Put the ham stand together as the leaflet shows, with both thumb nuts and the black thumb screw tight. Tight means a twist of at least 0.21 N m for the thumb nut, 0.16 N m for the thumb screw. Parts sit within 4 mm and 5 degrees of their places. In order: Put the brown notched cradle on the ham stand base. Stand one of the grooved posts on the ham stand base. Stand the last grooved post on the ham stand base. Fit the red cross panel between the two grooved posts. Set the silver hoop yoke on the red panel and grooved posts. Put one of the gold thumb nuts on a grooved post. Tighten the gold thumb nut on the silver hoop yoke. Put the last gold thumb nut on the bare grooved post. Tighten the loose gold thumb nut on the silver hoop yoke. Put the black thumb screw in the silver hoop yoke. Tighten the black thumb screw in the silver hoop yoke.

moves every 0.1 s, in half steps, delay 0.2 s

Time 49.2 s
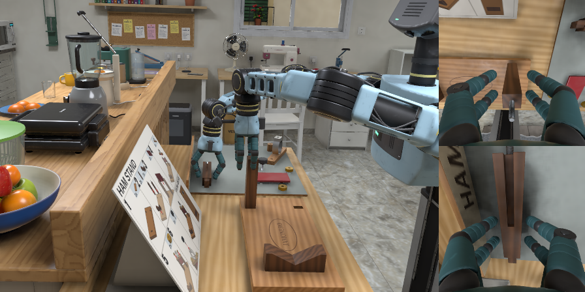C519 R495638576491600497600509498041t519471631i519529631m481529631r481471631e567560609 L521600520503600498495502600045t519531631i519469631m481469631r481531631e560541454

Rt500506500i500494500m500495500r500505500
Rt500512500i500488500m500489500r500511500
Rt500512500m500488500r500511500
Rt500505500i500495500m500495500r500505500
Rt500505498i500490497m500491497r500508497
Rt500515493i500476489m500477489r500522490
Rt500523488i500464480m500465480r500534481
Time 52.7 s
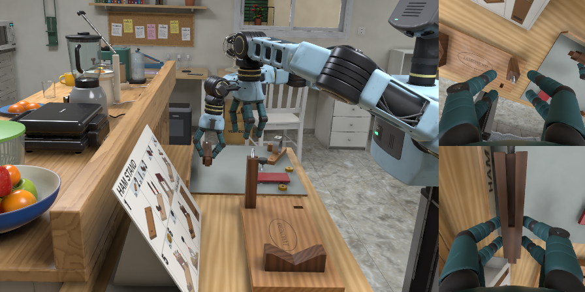C519 R495617574485599497599515505023t519481630i519520631m481520630r481481630e569552612 L520575517503600499450502587045t519531631i519469631m481469631r481531631e564531453

R531354417520436564500 L504444464498388499500
R539378389528434570500 L504446462498386501500
R545404363535434574500 L504448462499386502500
R552436344543434576500 L504450462499386502500
R557458333551436579500e474458451 L504450464500386500500
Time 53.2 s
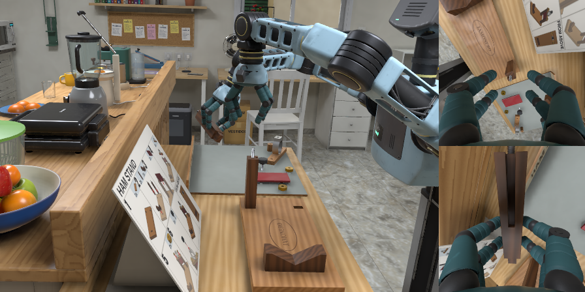C519 R499591561448585495575549545023t519481630i519520631m481520630r481481630e579542620 L519564510503600501404502527045t519531631i519469631m481469631r481531631e568524451

R560478330557442578500e456456419 L504450464500386500500
R561490328561448579500e441456386 L503450466500386500500
R559498325564456576500e432460348 L502450463500388500500
R556498322564464574500e434468313 L502448463500388500500
R555502324562472569500e447480288 L501446461499388502500
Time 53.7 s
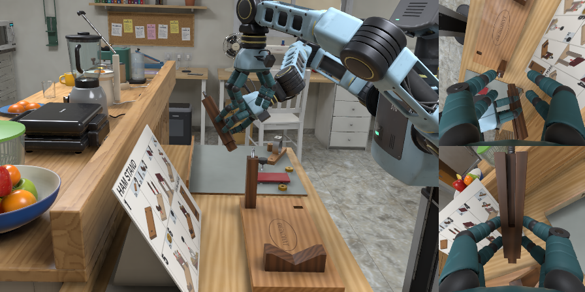C519 R506584531413550493521549585023t519481630i519520631m481520630r481481630e574534609 L519554502501600502412502452045t519531631i519469631m481469631r481531631e573518448

R554504330559480564500e468494281 L501442459499386502500
R551506348549486553500e490508300 L502438455500386500500
R544506371540492542500 L503440453500390500500
R532504415525494528500t500520492i500465480 L503462459500414500500
R519502455 L502490471499440502500
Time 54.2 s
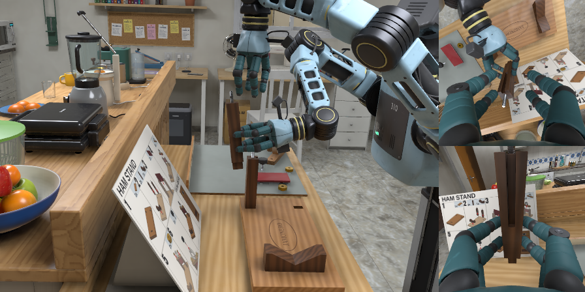C519 R514583499401512491492513599023t519481630i519520631m481520630r481481630e565529570 L519543492499600502471502404045t519531631i519469631m481469631r481531631e578513448

L502506484
hold
hold
L504500501500498500500
hold
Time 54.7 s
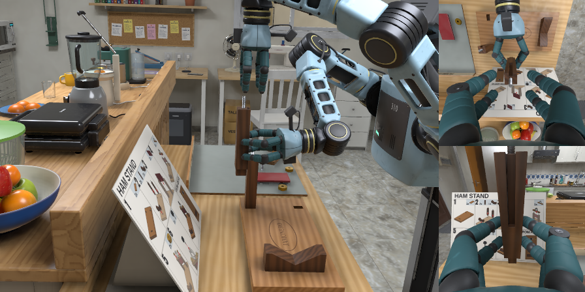C519 R516583491401504489490503599023t519481630i519520630m481520630r481481630e566531556 L519541487498600502504502400045t519531631i519469631m481469631r481531631e580511446

hold
hold
hold
R501498504
R500498506 L503500505
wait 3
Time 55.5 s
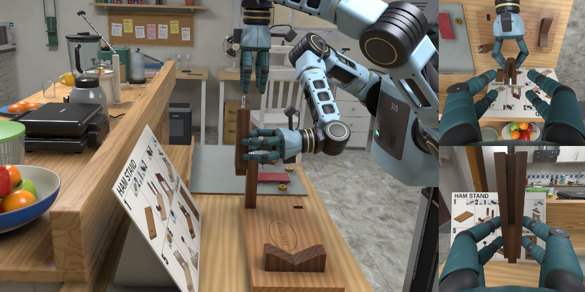C519 R516583491401504489489503599023t519481630i519520630m481520630r481481630e566531556 L519541487498600502505502400045t519531631i519469631m481469631r481531631e580511446

hold
L505516505
L504536507498498499500
L506554508499496498500
L504564507e496506486
L505562505e498506485
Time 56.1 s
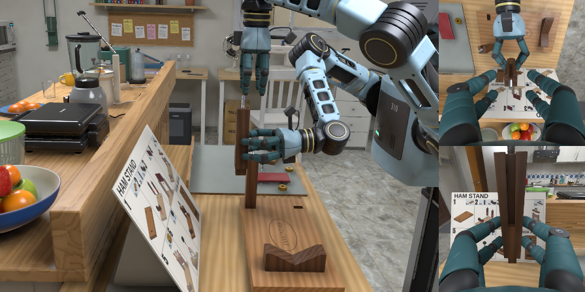C519 R516583492401504489489503599023t519481630i519520630m481520630r481481630e566531557 L520543488498600502505502400045t519531631i519469631m481469631r481531631e580511445

L505554504
L506542502
L504532501
hold
L504510501
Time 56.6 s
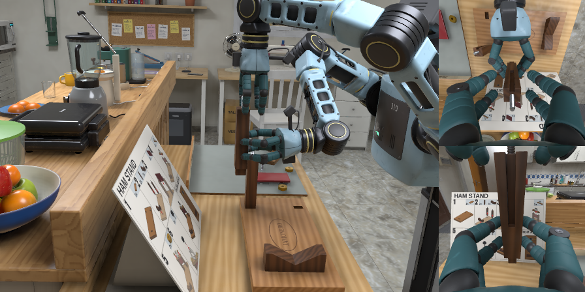C519 R516583492401504489489503599023t519481630i519520630m481520630r481481630e566531557 L520555489499600501506501400045t519531631i519469631m481469631r481531631e580512443

hold
hold
hold
Lt500494500i500506500m500506500r500494500
Lt500488500i500512500m500512500r500488500
Lt500488500i500512500m500512500r500488500
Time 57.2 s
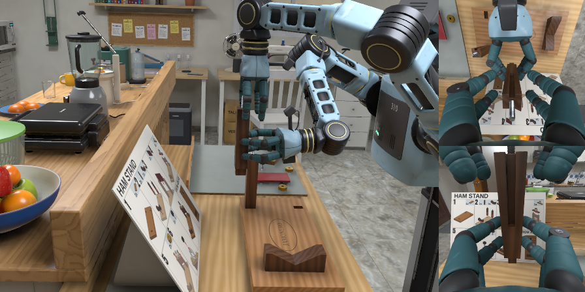C519 R516583492401504489489503599023t519481630i519520630m481520630r481481630e566531557 L520558489499600501507501400045t519531631i519469631m481469631r481531631e580512442

Lt500499500i500502500m500502500r500498500
Lt500493498i500512497m500511497r500489497
Lt500486494i500522491m500523491r500477491
Lt500477490i500533483m500534483r500466483
Lt500482491i500527484m500534482r500466482
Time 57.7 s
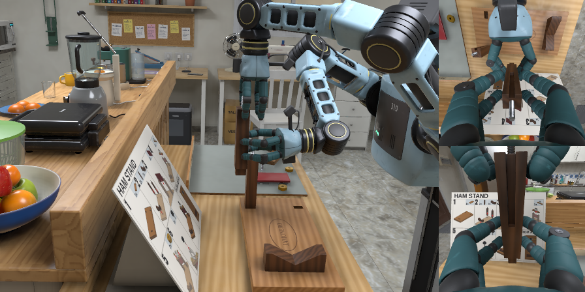C519 R516583492401504489489504599023t519481630i519520630m481520630r481481630e566531557 L520558489499600501507501400025t519521631i519479631m481478631r481522631e580512442

Lt500493497i500512494m500529486r500470486
Lt500496499i500506497m500525489r500475489
Lt500498500i500504499m500522491r500478491
Lt500499500i500502499m500520492r500480492
Rt500519492i500465479m500467481 Lt500501500i500499500m500517493r500482493
Lt500501501i500498501m500515495r500484495
Lt500502501i500497501m500513495r500486495
Li500498501m500514495
Lm500513495r500486495
Rt500515495i500473486m500474488r500525489 Lt500501500i500498501m500513496r500487496
Rt500505499i500490497m500491497r500509497
Rt500499500i500501500m500501500r500499500 Li500499500r500486495
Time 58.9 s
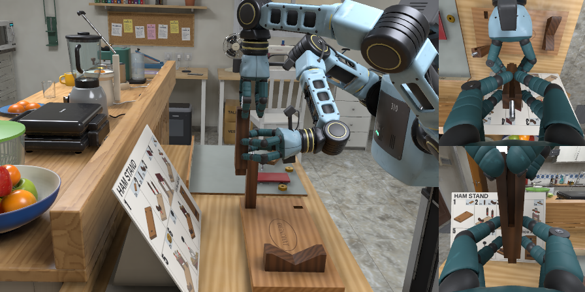C519 R516583492401504489489504599023t519480630i519520630m481520630r481480630e566531557 L520558489499600501507501400002t519511628i519493627m481480631r481521631e580512442

Rt500497500i500503500m500503500r500497500 Lt500499500i500502499m500515495r500485495
Rt500495500i500505500m500505500r500495500 Lm500516494r500484494
Rt500487500i500513500m500512500r500487500 Lt500498499
Rm500512500 Lt500499499
Rt500492501i500508501m500508501r500492501 Lt500500499m500515495r500485495
Lt500501500i500499500m500514495
Li500501500m500515495
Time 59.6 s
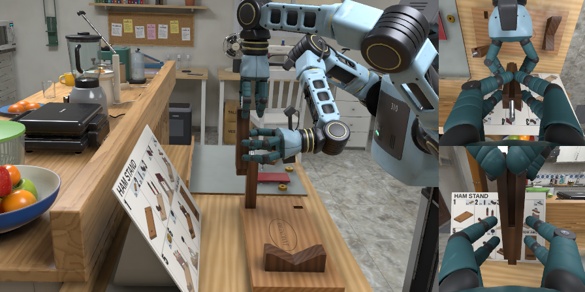C519 R516583492401504489489503599046t519468630i519531631m481530630r481470630e566531557 L520558489499600501507501400000t519510627i519494626m481480631r481521631e580512442

Lt500499500i500501499m500516494r500483494
Li500503499m500518494r500482494
Li500502499
Lm500517494
Li500501500r500483494
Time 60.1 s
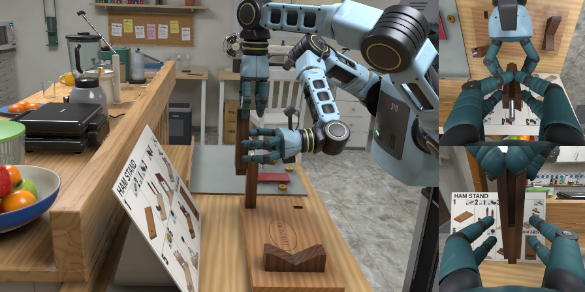C519 R516583492401504489489503599052t519466631i519534632m481534631r481466631e566531557 L520558489499600501507501400000t519510627i519495626m481480631r481520631e580512442

Li500499500m500516494r500484494
Lt500501500
R506498502t500494500i500506500m500506500r500494500 Lm500515495r500485495
R524496505t500484500i500516500m500516500r500484500
R548494505
R576492509 Lt500499500i500501500m500517494r500483494
R596492514501500498500i500505499e518476486 Lt500498500i500502500
R596500550500502485500e512468522 Lm500518493r500482493
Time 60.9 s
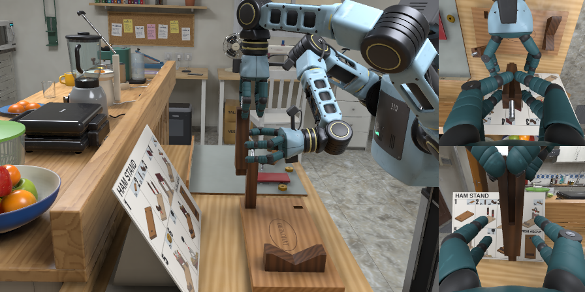C519 R519583492401504489489504599075t519453631i519545632m481545632r481455632e566531557 L520558489499600501507501400000t519511627i519495626m481480631r481521631e580512442

R582510592502502469500e502470575 Lt500499500i500501500m500517494r500483494
R551526629503502453500 Lt500501500i500499500m500516494r500484494
R522536652504502441500 Li500498500m500514495r500486495
R502548663505504431500 Lt500502501i500497501m500513496r500487496
R497552667505504424500 Li500498501
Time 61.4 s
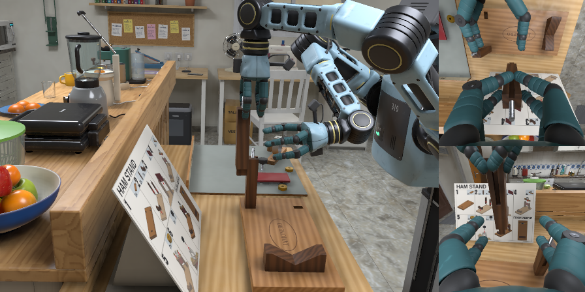C519 R535584503402517489489504599084t519450631i519550631m481549631r481451631e567526565 L520558488499600502507502400000t519510628i519495626m481480631r481520631e580512442

R498554670504504420500 Lt500500501i500500501m500515495r500485495
R501552668502504418500 Lt500499500i500501500
R497548667503504416500e612562685 Lm500514495
R493546664503504416500e609566645 Lt500501500i500499500m500513496r500487496
R491546666502502418500e595566607 Lt500506502i500489504m500504500r500496500
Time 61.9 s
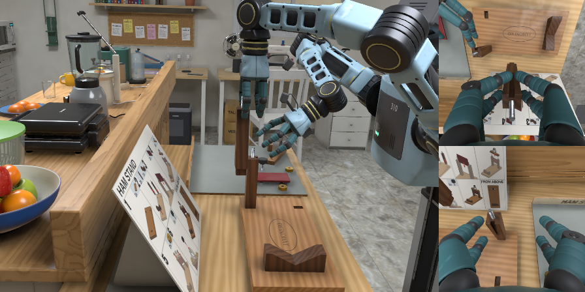C519 R536596536421561493494504600084t519450631i519550631m481549631r481451631e576530608 L520558489499600501507502400001t519511628i519493627m481480631r481521631e580512441

R491548666502502419500 Lm500505500r500495500
R489550667503504424500 Lt500505502i500491504m500506500r500494500
R487552665503504430500 Lm500507499r500493499
R491548649504504441500 Lm500508499r500492499
R496540626502502455500 Lm500509498r500491498
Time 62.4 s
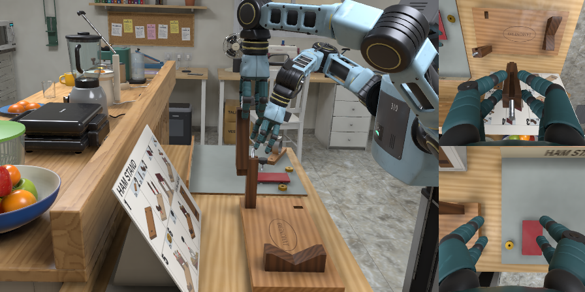C519 R536605569465593496498503600084t519450631i519550631m481549631r481451631e593543631 L520558489499600501507501400015t519516630i519484630m481479632r481521632e580512441

R501526585502502471500 Lr500490498
R504514547 Lm500510497r500490497
Lm500511497r500489497
R503500505502500499500
Lm500512496r500488496
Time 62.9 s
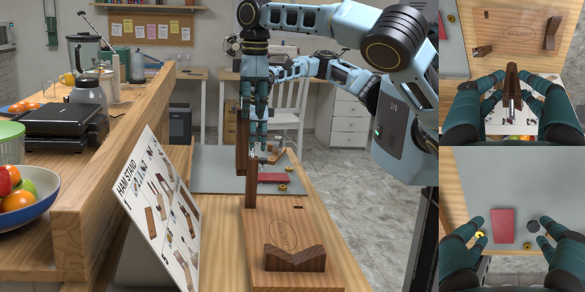C519 R536612591493600497500503600084t519450631i519550631m481549631r481451631e597548634 L520558489499600501507501400018t519517631i519483631m481479633r481521633e580512441

Lm500513496r500487496
Lm500514495r500487495
Lr500486495
Lm500515495r500485495
R501498496 Lm500515495r500485495
Lm500516494r500484494
hold
R503498497 Lm500517493r500483493
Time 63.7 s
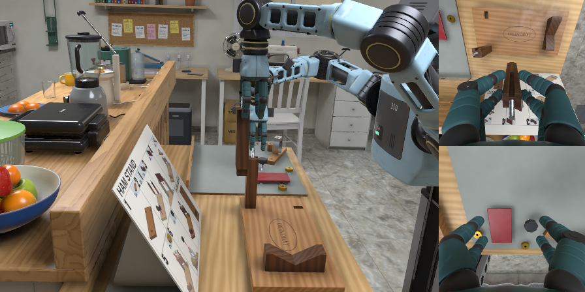C519 R536612592494600498500502600084t519450631i519550631m481549631r481451631e596549634 L520558489499600501507501400018t519517631i519483631m481480632r481521632e580512442

Lr500482493
Lm500518493
Lr500481493
Lm500519493 B496502500
Lm500520492r500480492 B484507500
B470513501
Lm500521492r500479492 B461517502
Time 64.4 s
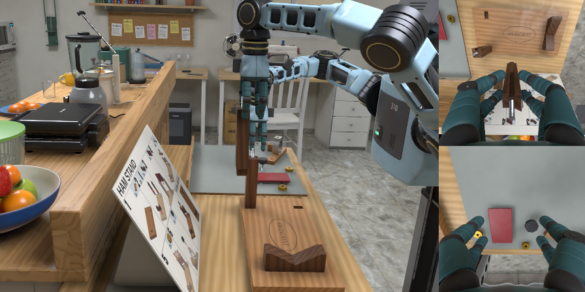C519 R536613592494600498500502600084t519450631i519550631m481549631r481451631e597548634 L520558489499600501507501400018t519517631i519483631m481480632r481520632e580512441

Lm500521491r500479491 B460518502
Lm500522491r500478491 B467514501
R493506502501500498500 B482508500
Lm500523491r500477491
Lm500523490r500476490
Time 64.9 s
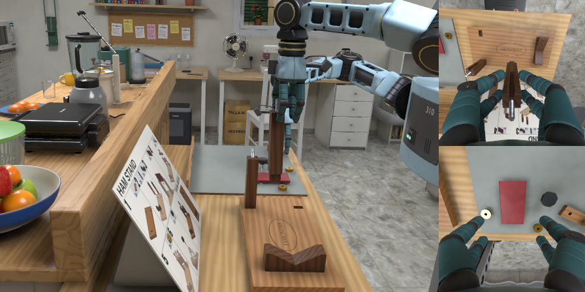C519 R556611582493600498500502600084t519450631i519550631m481549631r481451631e614548626 L541557479498600502507502400018t519517631i519483631m481480632r481520632e599512433

Lm500524490
hold
Lm500525489r500475489
hold
Lm500526489r500474489
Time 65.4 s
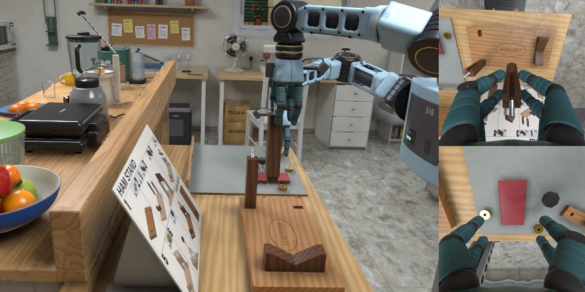C519 R554613583495600498500502600084t519450631i519550631m481549631r481451631e615548625 L539558480499600501507501400018t519517631i519483631m481480632r481520632e599512433

hold
Lm500527488r500473488
hold
R505496497 Lm500528488r500472488
Lm500528487r500472487
